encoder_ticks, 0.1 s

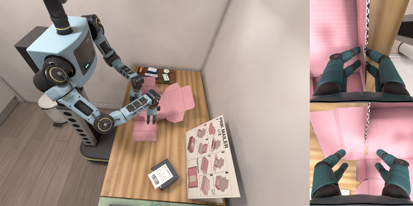R joints 37 17 -54 80 39 -92 -49, 474 -97 77, -1 -1 -100, -7 100 0, 69, tips 19 -43 131, 19 42 131, -19 43 131, -19 -43 131. L joints 10 12 -44 97 20 -100 48, 341 64 37, -11 -1 -99, -99 -6 11, 0, tips 19 5 130, 19 -8 130, -19 -7 130, -19 6 131. Torso joints 828. Base. Camera 481 -644 950, 1 61 -79, 100 6 6
2470,2246,1439,2955,2490,999,1488,69,19,-43,131,19,42,131,-19,43,131,-19,-43,131,2164,2183,1553,3151,2277,909,2598,0,19,5,130,19,-8,130,-19,-7,130,-19,6,131,828,0,0,2048

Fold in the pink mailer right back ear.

2464,2245,1436,2947,2485,1014,1486,70,19,-43,131,19,43,131,-19,43,131,-19,-43,131,2165,2182,1553,3148,2278,910,2598,0,19,-16,118,19,21,112,-19,20,113,-19,-23,110,828,0,0,2048
